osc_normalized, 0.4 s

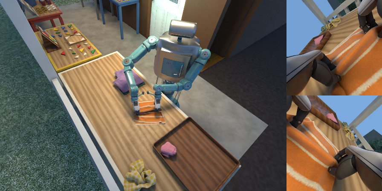R 604 -178 815, 2 1 -100, 87 48 2, 3, tips 19 40 122, 21 69 124, 5 47 125. L 517 -20 816, 1 1 -100, -88 -48 -1, 1, tips 14 -30 124, 21 -44 123, 7 -46 124. Base. Camera 1300 96 1970, -61 -19 -77, -35 94 4

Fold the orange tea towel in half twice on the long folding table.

[0.001, -0.002, 0.015, 0.000, 0.000, 0.000, 1.00, 0.000, 0.011, -0.004, -0.003, -0.010, -0.002, 0.000, 0.000, 0.000, 0.000, -0.001, 0.013, 0.000, 0.000, 0.000, 0.99, 0.000, 0.000, 0.000, 0.000, 0.000, 0.000, 0.000, 0.000, 0.000, 0.000, 0.000, 0.000]
